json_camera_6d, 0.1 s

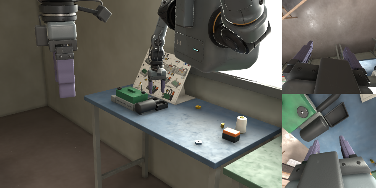R 89 -18 1845, 0 94 34, 96 -9 25, 62. L -153 -22 650, -1 94 33, -31 -32 90, 94. Base. Camera 1550, 1 -94 -33
{"right": {"position": [0.089, -0.018, 1.845], "rotation": [-0.267, -0.326, 0.907, 0.964, -0.086, 0.253], "gripper": 0.062}, "left": {"position": [-0.153, -0.022, 0.650], "rotation": [-0.952, 0.098, -0.291, -0.307, -0.319, 0.896], "gripper": 0.094}, "base": [0.000, 0.000, 0.000]}

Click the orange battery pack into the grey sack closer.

{"right": {"position": [0.127, 0.000, 1.814], "rotation": [-0.317, -0.321, 0.893, 0.949, -0.103, 0.300], "gripper": 0.062}, "left": {"position": [-0.153, -0.023, 0.650], "rotation": [-0.952, 0.098, -0.291, -0.307, -0.319, 0.897], "gripper": 0.094}, "base": [0.000, 0.000, 0.000]}
